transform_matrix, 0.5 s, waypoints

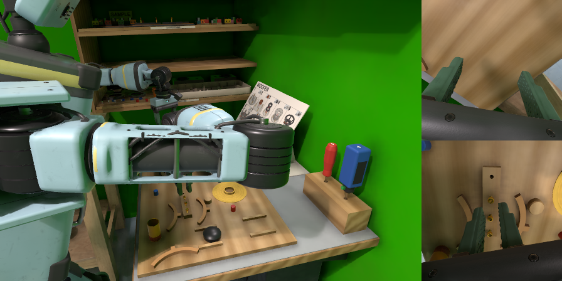R 353 -104 66, 0 0 -100, 99 -13 0, 18. L 503 307 119, 0 0 -100, -99 -14 0, 72. Base. Camera 72 -657 505, 52 75 -42, 81 -58 -3
right matrix: 0.130 0.992 -0.001 0.353 0.992 -0.130 0.004 -0.104 0.004 -0.002 -1.000 0.066; gripper: 0.018
left matrix: 0.137 -0.991 0.004 0.503 -0.991 -0.137 -0.001 0.307 0.002 -0.004 -1.000 0.119; gripper: 0.072
base: 0.000 0.000 0.000

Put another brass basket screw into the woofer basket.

right matrix: 0.130 0.992 -0.002 0.353 0.992 -0.130 0.004 -0.104 0.004 -0.002 -1.000 0.045
left matrix: 0.138 -0.990 0.002 0.503 -0.990 -0.138 0.005 0.307 -0.005 -0.003 -1.000 0.119
base: 0.001 0.000 0.000
